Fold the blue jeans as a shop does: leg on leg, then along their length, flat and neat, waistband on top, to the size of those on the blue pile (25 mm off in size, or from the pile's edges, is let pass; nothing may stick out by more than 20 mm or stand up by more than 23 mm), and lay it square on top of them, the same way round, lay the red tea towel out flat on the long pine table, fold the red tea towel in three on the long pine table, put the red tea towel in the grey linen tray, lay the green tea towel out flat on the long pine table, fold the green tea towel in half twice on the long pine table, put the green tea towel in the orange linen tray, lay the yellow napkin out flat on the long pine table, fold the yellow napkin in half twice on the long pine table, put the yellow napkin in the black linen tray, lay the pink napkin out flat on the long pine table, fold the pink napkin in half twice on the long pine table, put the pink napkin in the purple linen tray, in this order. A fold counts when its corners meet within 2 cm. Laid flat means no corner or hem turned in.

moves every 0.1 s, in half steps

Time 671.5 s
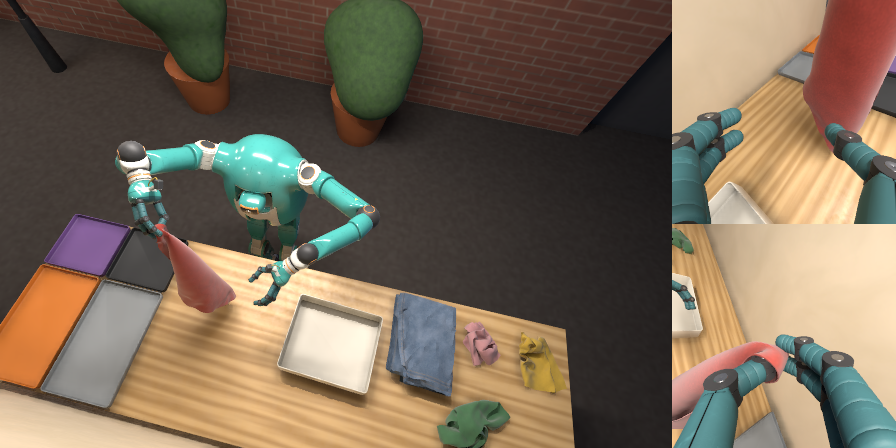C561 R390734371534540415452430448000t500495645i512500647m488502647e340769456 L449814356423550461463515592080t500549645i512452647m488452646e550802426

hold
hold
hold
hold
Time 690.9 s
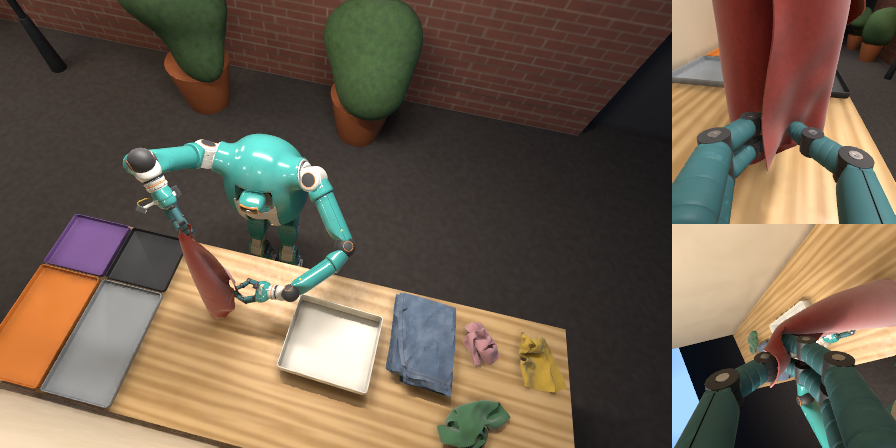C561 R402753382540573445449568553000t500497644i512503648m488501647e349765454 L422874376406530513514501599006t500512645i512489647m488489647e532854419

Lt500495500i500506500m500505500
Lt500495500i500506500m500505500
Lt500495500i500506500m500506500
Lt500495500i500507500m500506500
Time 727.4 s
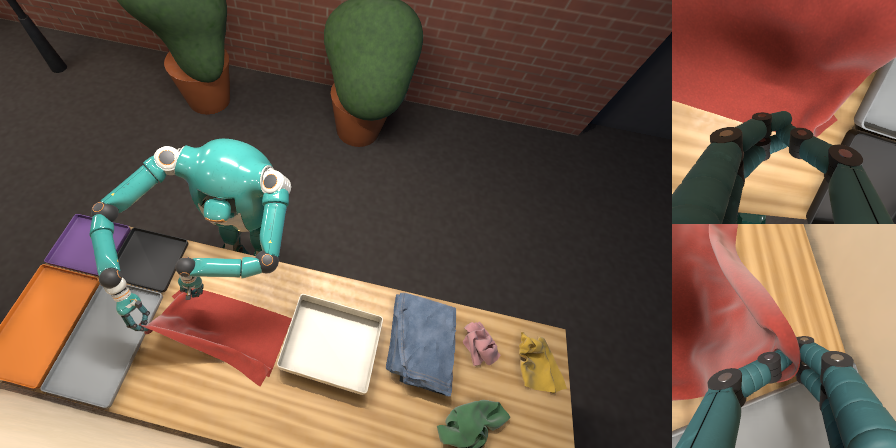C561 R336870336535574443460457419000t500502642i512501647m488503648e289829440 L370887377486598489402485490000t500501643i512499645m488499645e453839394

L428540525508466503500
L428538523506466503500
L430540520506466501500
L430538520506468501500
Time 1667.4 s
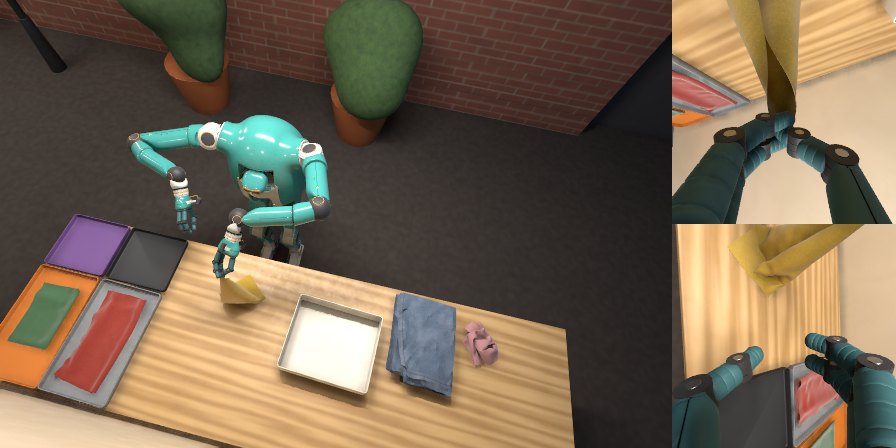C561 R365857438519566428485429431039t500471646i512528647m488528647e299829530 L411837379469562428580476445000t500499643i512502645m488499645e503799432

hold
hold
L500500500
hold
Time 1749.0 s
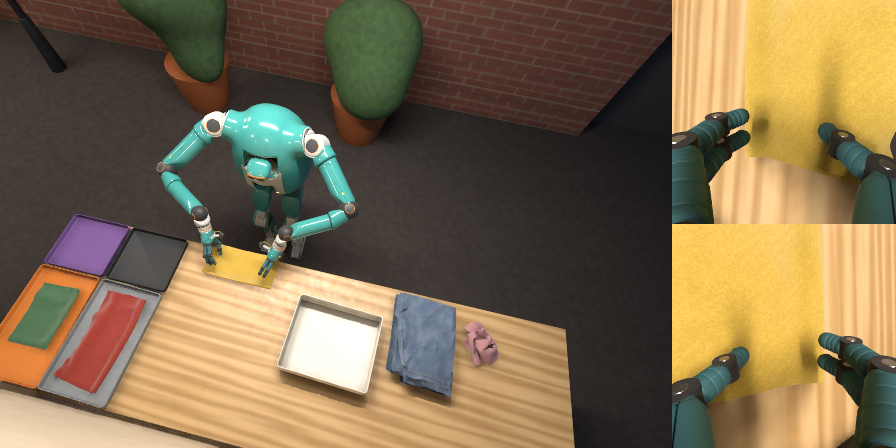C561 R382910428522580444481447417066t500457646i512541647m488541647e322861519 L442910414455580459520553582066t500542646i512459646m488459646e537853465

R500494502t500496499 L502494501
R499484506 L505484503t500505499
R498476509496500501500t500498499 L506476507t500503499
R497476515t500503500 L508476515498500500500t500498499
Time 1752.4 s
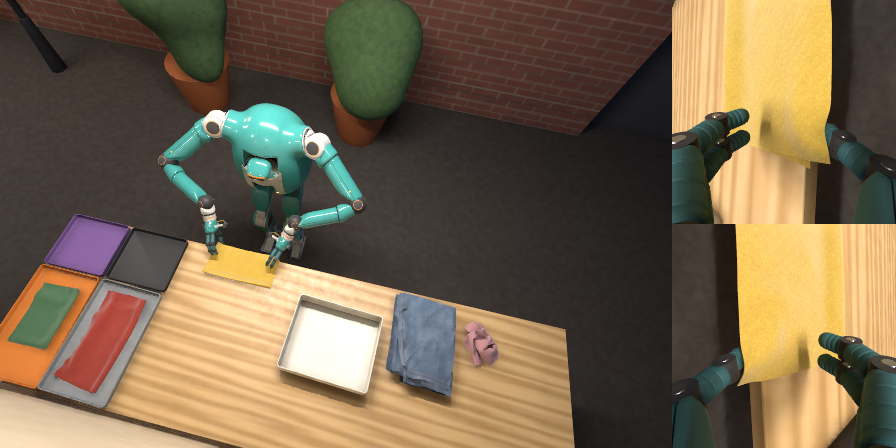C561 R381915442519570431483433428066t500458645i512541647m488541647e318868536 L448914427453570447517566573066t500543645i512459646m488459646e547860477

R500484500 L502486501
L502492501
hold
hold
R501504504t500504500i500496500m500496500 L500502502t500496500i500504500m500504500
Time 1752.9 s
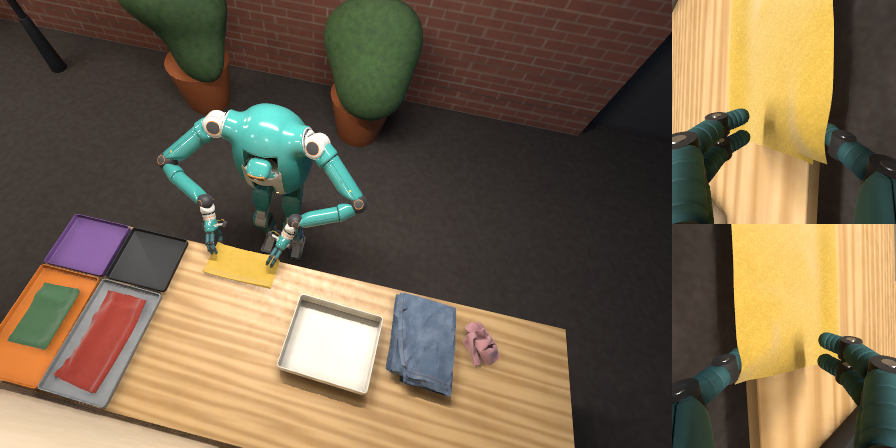C561 R381913442519570431483433428066t500458645i512541647m488541647e317867536 L449913427453570447517566573066t500543645i512459646m488459646e548859477

R502504508t500512500i500488500m500488500 L502504508t500488500i500512500m500512500
R503502512t500512500i500488500m500488500 L503502512t500488500i500512500m500512500
R503500512t500512500i500488500m500488500 L505500511t500488500i500512500m500512500
R503498512t500511500i500489500m500489500 L504500509t500492500m500508500
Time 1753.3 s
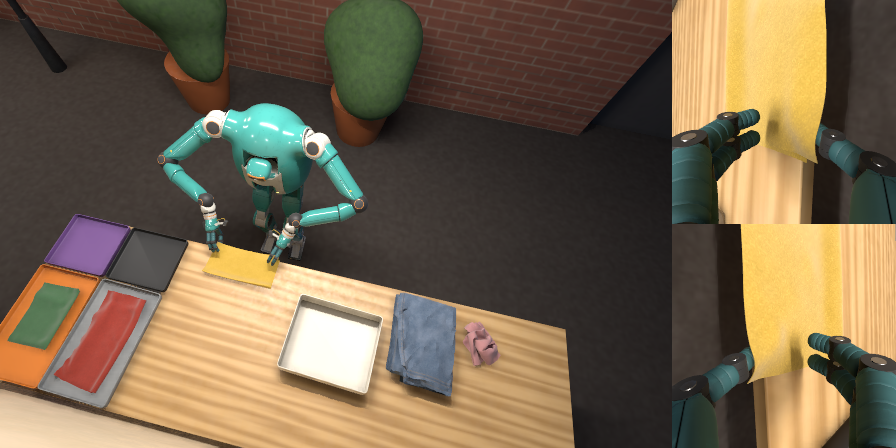C561 R381914444519570431483433428043t500470645i512529647m488529647e317867537 L449913429453570447517566573043t500531645i512471646m488471646e549860478

R502496510t500506499i500495499m500494499 L504498507t500493498i500505499m500505499
R499492504t500502500i500498500m500497500 L501494504t500497500i500502500m500502500
R498492499t500504499i500496499m500496499 L500492498t500496500i500504500m500504500
R498492490t500513496i500490497m500490497 L498492492t500493499i500506499m500506499
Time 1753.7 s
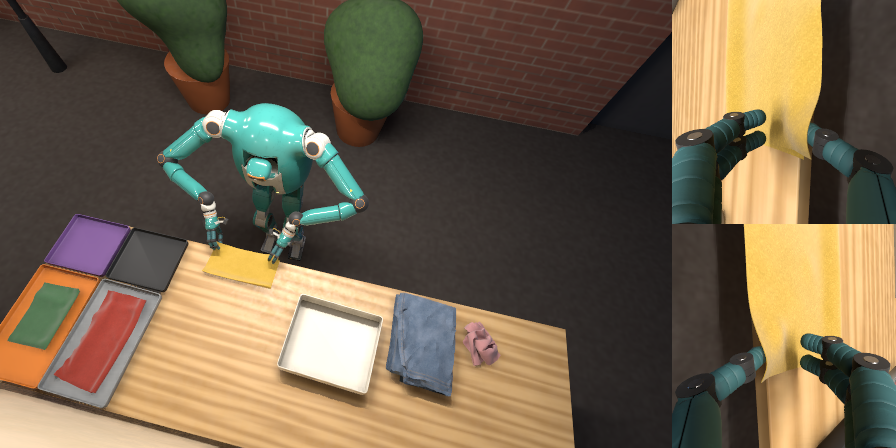C561 R381912446519570431483433428030t500476645i512523646m488523646e316867538 L450912430453570447517566573032t500524645i512475646m488476646e549859478

R497494488t500501500i500499500m500498500 L497496488t500498500i500502500m500502500
R498498492t500507499i500494499m500494499 Lt500495499i500504499m500504499
R499500496t500495503i500503502m500504502 Lt500488496i500510498m500510498
Rt500496502 Lt500499500i500501500m500501500
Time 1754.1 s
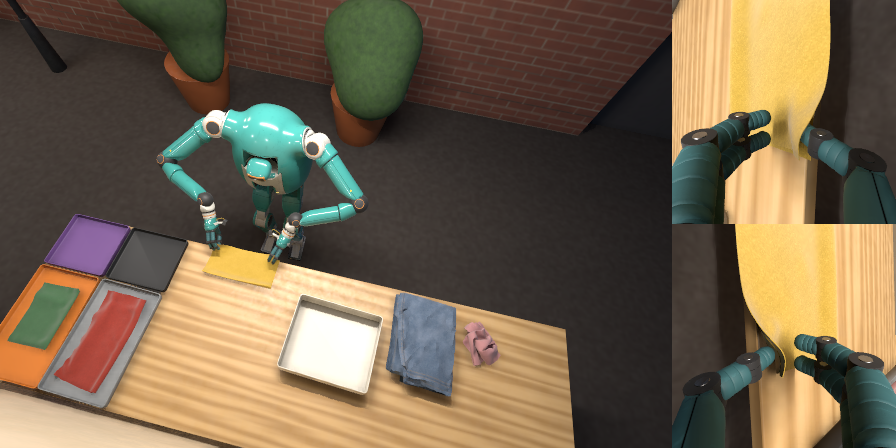C561 R381912444519570431483433428017t500483644i512518645m488517646e316866536 L449912429453570447517566573019t500517644i512481645m488482645e549859477

Lt500505502i500497501m500497501
hold
Ri500501500 Li500497501m500497501
hold
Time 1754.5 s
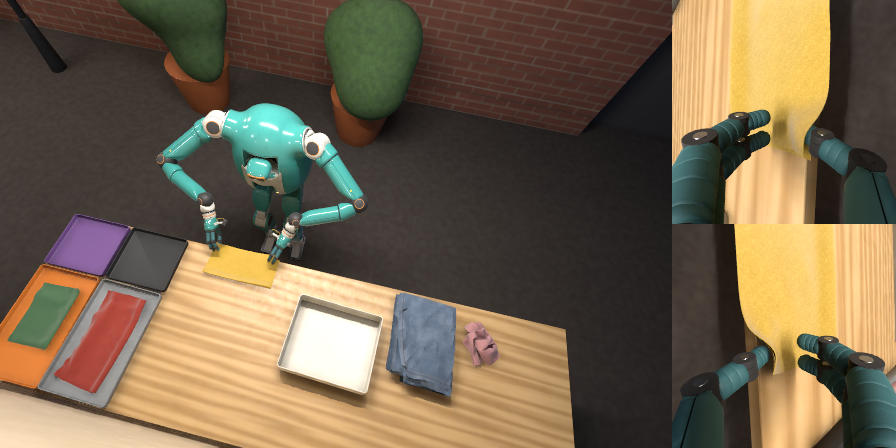C561 R381912444519570431483433428026t500478646i512521647m488521647e316866536 L449912429453570447517566573026t500522645i512479646m488479646e549859477

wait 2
R500500502t500505500i500495500m500495500 Lt500495500i500504500m500504500
L499500502
R499502504t500505500i500495500m500494500 L499502504t500495500i500504500m500505500
R499504504t500505500i500495500m500494500 Lt500495500i500504500m500505500
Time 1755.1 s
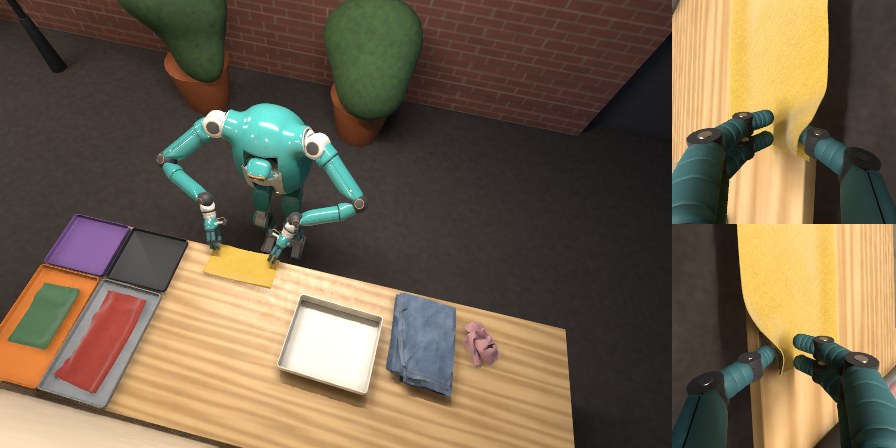C561 R381912444519570431483433428016t500483646i512516647m488516647e316866537 L449912429453570447517566573017t500517646i512483646m488483646e549859477

R499504504t500505500i500495500m500494500 L501504504t500495500i500504500m500504500
R501504504t500505500i500495500m500494500 L501504504t500495500i500504500m500505500
R501502504t500505500i500495500m500494500 L501504504t500495500i500504500m500505500
R503502503t500505500i500495500m500494500 L501504504t500495500i500504500m500505500
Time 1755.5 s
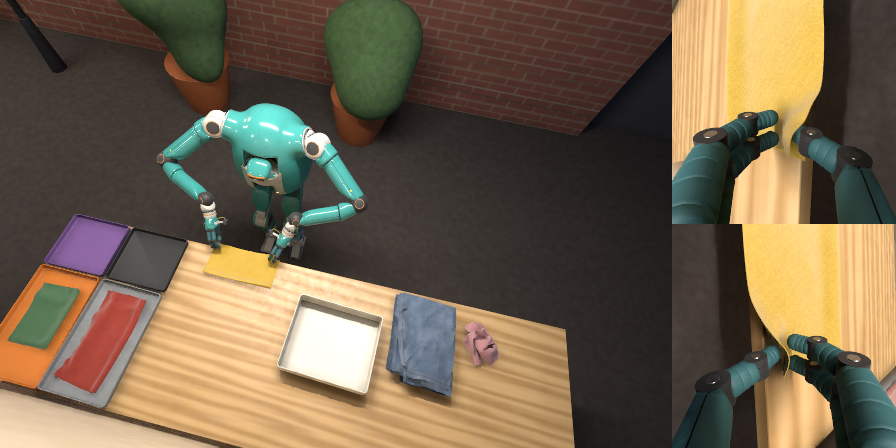C561 R381912445519570431483433428004t500489646i512510647m488509647e316867538 L449913430453570447517566573006t500511646i512487646m488489647e549859478

R501502504t500505500i500495500m500494500 L501504504t500495500i500504500m500505500
R501504504t500505500i500495500m500494500 L501502504t500495500i500505500m500505500
R501504504t500506500i500495500m500494500 L501502504t500495500i500505500m500505500
R501504504i500494500m500494499 L501502504t500495500i500505500m500505500
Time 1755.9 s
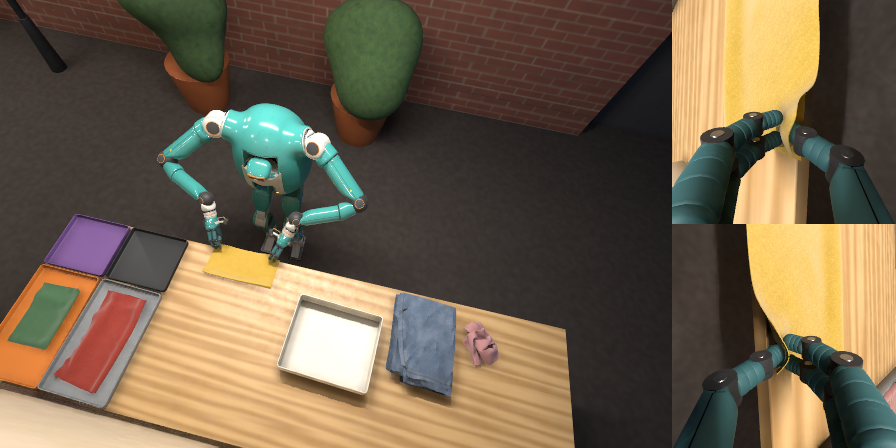C561 R381913446519570431483433428000t500492647i512507648m488506649e316867538 L449913431453570447517566573000t500507646i512491647m488492647e549860478

Rt500503499i500493499 Lt500494499i500506499m500506499
R500502502t500509496i500493497m500491496 L500502502t500498499i500506499m500507499
Rt500520490i500486493m500483492 Li500507500m500507499
Rt500528483i500480488m500477487 Li500507499
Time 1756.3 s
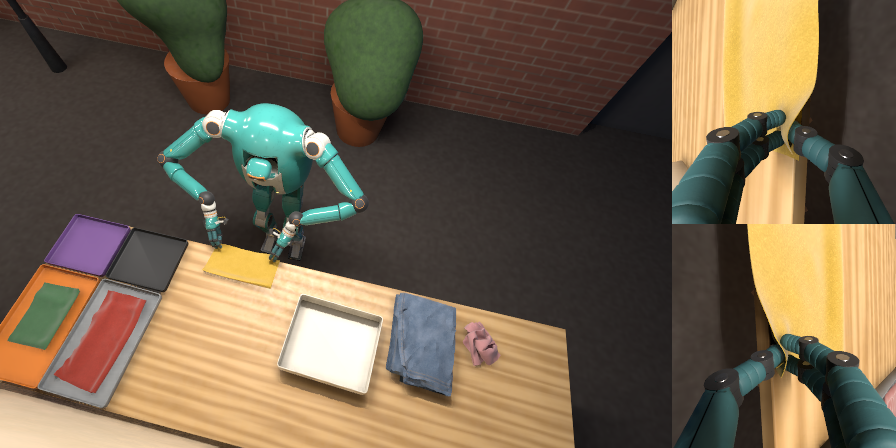C561 R381914446519570431483433428000t500493647i512505647m488503648e317867539 L450913431453570447517566573000t500508647i512494648m488495648e549860479

Rt500530481i500478487m500476486 Lt500491496i500505497m500506497
Rt500529482i500479488 Lt500480490i500512493m500513493
Lt500471483i500519489m500520488
Lt500470481i500522488m500523487
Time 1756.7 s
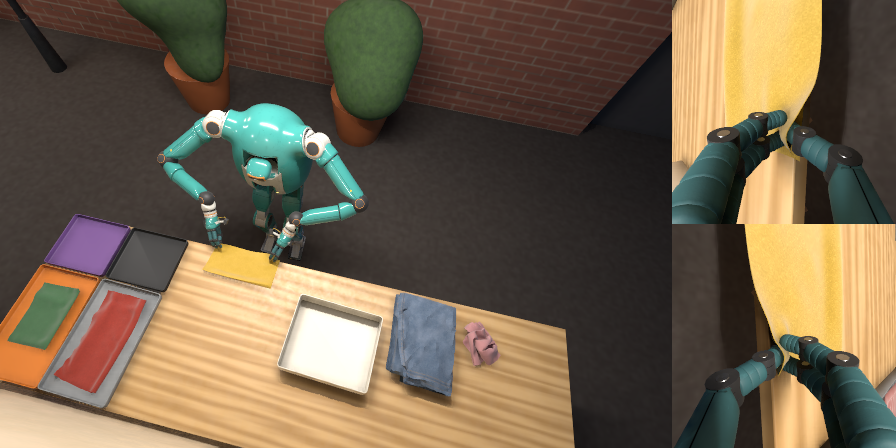C561 R381914446519570431483433428000t500494646i512504647m488502647e317867539 L450914431453570447517566573000t500505646i512495647m488497647e549860479

Lt500471482
Lm500522488
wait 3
R498494492t500525484i500481489m500480488
R497488486t500511492i500494495m500493494
R495488487t500491498i500511499m500513499
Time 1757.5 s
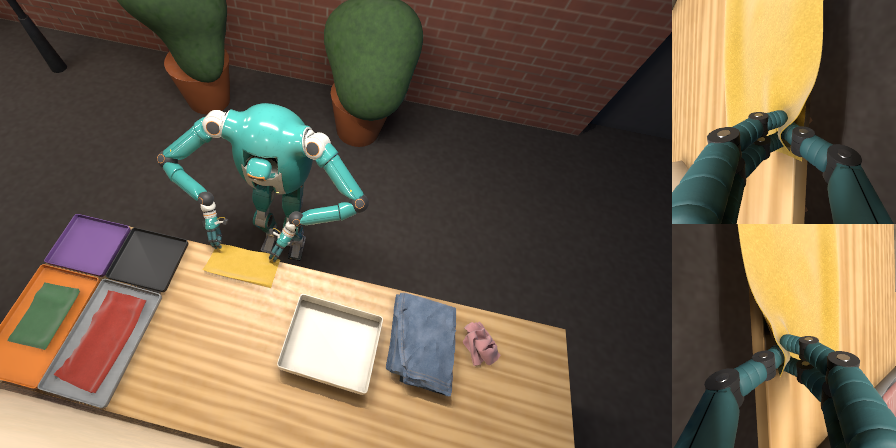C561 R381912445519570431483433428000t500494646i512505647m488503647e316867537 L450913431453570447517566573000t500505646i512495647m488497647e549860478

R495494489t500481500i500520500m500518500
R499500496t500478501i500521501m500523501
R503504505t500485501i500514501m500516501
R503502512t500495500i500505500m500507500
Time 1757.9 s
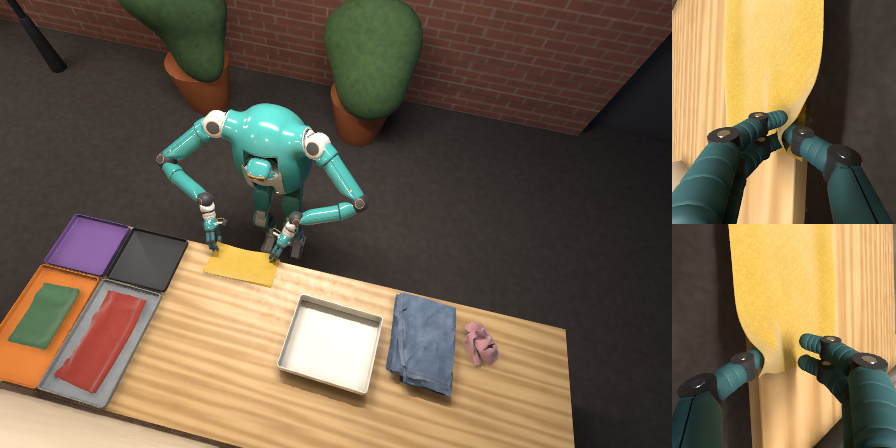C561 R381912444519570431483433428032t500474645i512524647m488523647e316866537 L450913431453570447517566573000t500505646i512495647m488497647e549860478

R503500514
R504500516
R505500519
R505500519
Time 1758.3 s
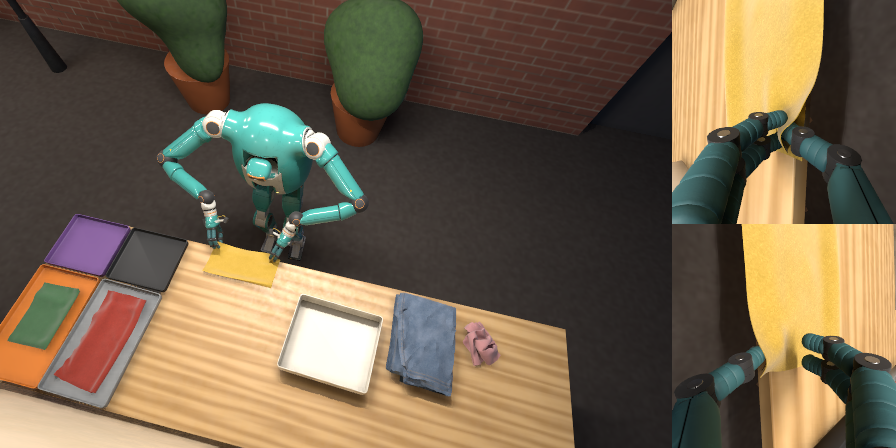C561 R382912448519570431483433428034t500474645i512525646m488525647e316867539 L450913431453570447517566573000t500505646i512495647m488497647e549860478

R505502519
R505500519
R504500518
hold
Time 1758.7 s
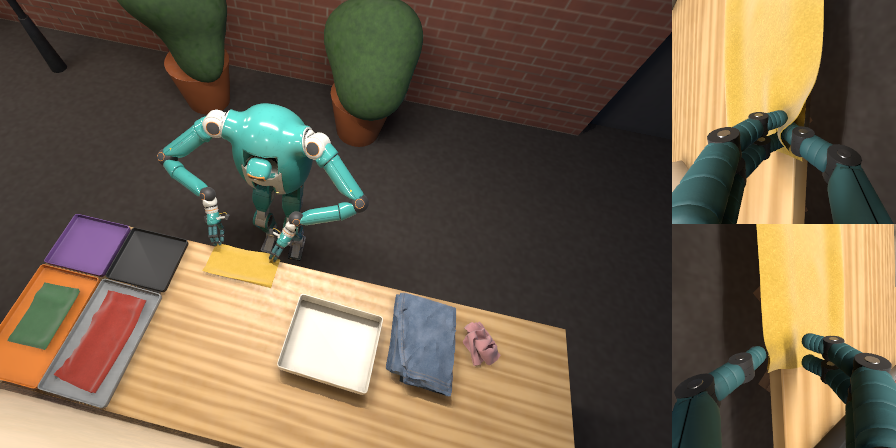C561 R383912452519570431483433428034t500474645i512525646m488525647e315867542 L450913431453570447517566573000t500504646i512495647m488497647e549860478

R500500502
R500500500
hold
hold
hold
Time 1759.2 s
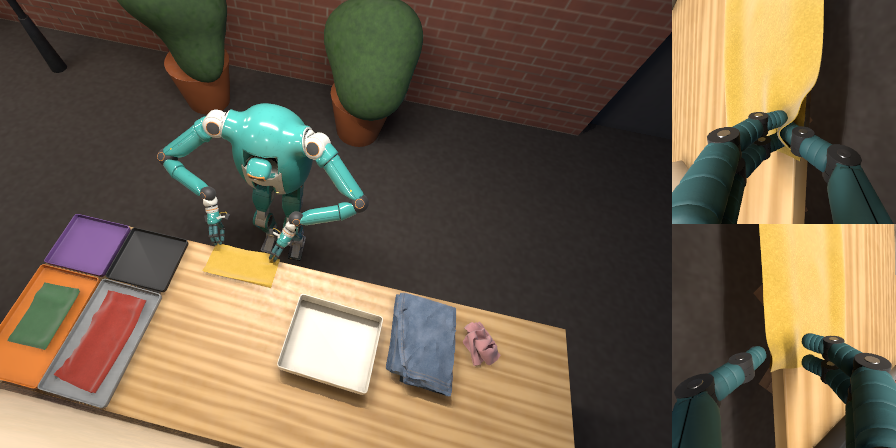C561 R383912452519570431483433428034t500474645i512525646m488525647e315867542 L450914431453570447517566573000t500504646i512495647m488498647e549860479

hold
hold
hold
hold
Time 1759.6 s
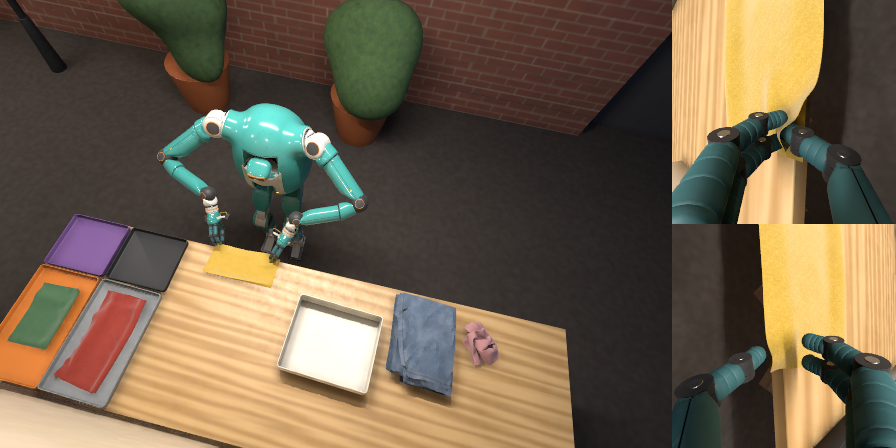C561 R383912452519570431483433428034t500474645i512525646m488525647e315867542 L450913431453570447517566573000t500504646i512495647m488498647e549860478

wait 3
R506500499500498500500t500496500i500504500m500504500 L500498500
R514498497500496500500t500494500i500506500m500506500 L500496498
R521496495500492500500m500506500 L499490496
R527496493500488500500 L499486494
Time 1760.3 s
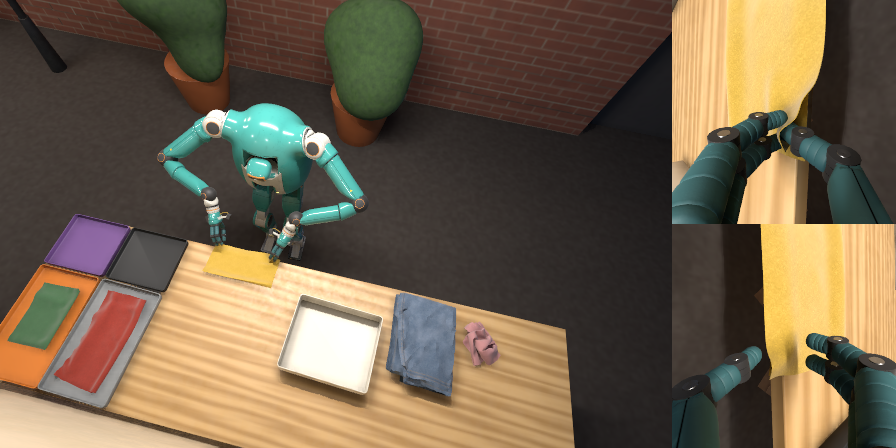C561 R385912452521570431485433427043t500469645i512530647m488529647e316867540 L449912431453570447517566573000t500504646i512495647m488498647e549860478

R535498490500486500500 L496484493
R542498488500484500500 L492482494
R544498487500484500500 L492480492
R542498486500484500500 L494480491
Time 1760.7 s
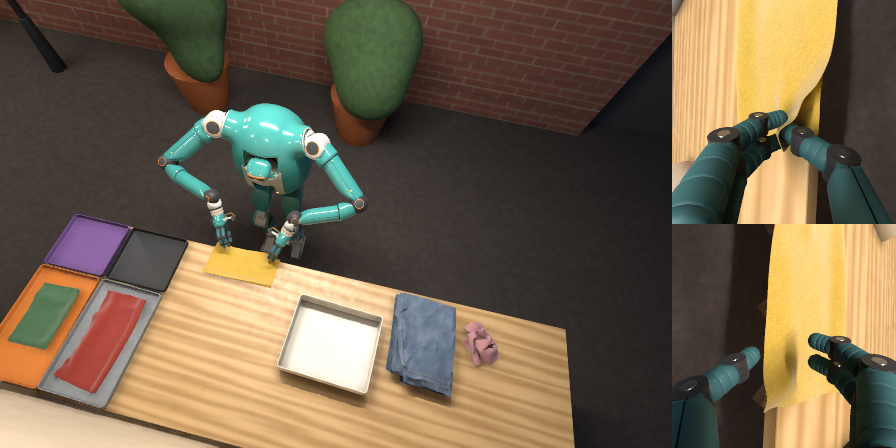C561 R394911449529569434494433426046t500468645i512531647m488531647e318868534 L448908429453570447517566573000t500504646i512495647m488498647e548858476

R540498488500484500500 L496480491
R541498490500484500500 L496480491
R541498492502484500500e514502472 L494480491
R543496490500482500500 L494482493
